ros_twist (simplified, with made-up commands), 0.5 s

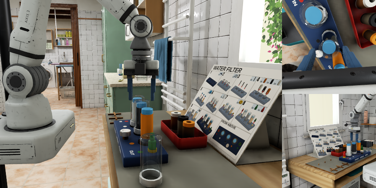R 455 -48 171, 0 0 -100, 99 -16 0, 63. Base. Camera 422 -761 309, 4 98 -18, 100 -4 0

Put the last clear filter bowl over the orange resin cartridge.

twist: {linear: {x: 0.006, y: -0.177, z: 0.050}, angular: {x: 0.00, y: -0.01, z: 0.72}}
gripper: {position: 0.066}
cmd_vel: {linear: {x: 0.000, y: 0.000}, angular: {z: 0.000}}
